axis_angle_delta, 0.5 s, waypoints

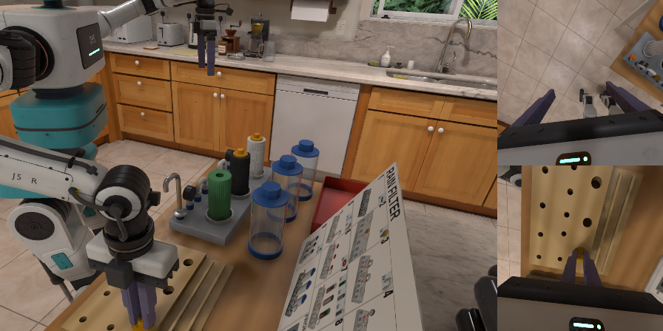R 321 -583 36, -1 0 -100, 91 -41 -1, 15. L 460 252 295, 0 0 -100, 21 -98 0, 128. Base. Camera 422 -960 536, 16 87 -47, 99 -15 5

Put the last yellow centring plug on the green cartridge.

right position: 5.6 13.9 10.3; gripper: 0.0
base: 0.0 0.0 0.0
